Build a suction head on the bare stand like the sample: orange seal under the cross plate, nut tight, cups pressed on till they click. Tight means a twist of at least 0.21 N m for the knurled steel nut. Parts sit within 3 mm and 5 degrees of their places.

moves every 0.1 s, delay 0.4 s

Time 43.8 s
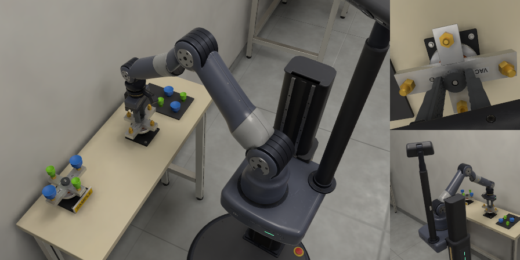C548 R449779521501600501464501407038e501669479

R501500499501481500500
R501500499501462500500
R500500499500449500500
R500500499500446500500
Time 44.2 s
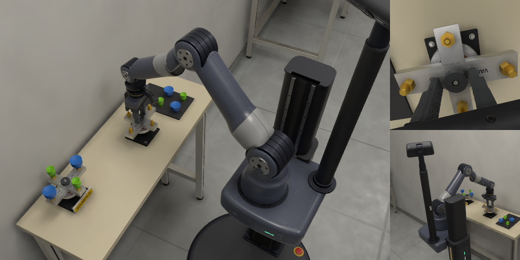C548 R449780521501600501468501405038e501669479

R501499499500445500500
R501499499500445500500
R501499499500445500500
R500500499500445500500
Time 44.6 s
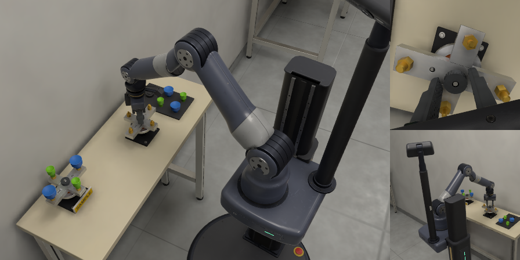C548 R449780521501600501535501406038e501669479

R500499499500445500500
R500499499500445500500
R501499499500445500500
R501500500500445500500
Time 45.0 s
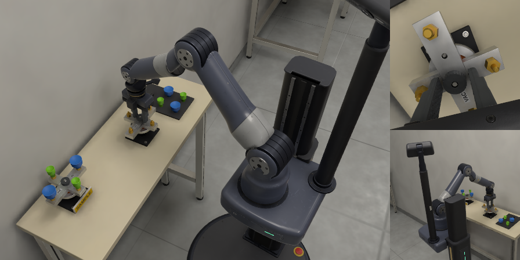C548 R449780521500600501593500463038e501669479

R501500500500446500500
R500499499500445500500
R500499499500444500500
R501499499501444500500
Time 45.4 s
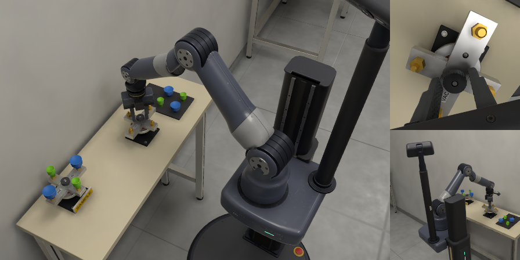C548 R449780521500600501590499544038e501669479

R501500499501445500500
R500500499500444500500
R500499500500445500500
R501499500500445500500
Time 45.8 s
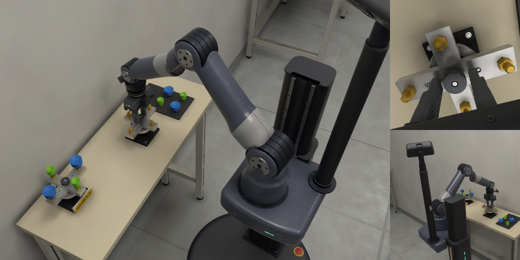C548 R449780521500600501528499596038e501669479

R501499499501444500500
R501500499501444500500
R500499499500445500500
R500499499500445500500
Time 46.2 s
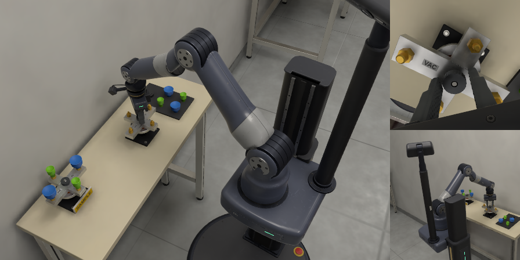C548 R449780521500600501448500585038e501669479

R501500499500444500500
R501500499500444500500
R500499500500458500500
R500499499501479500500
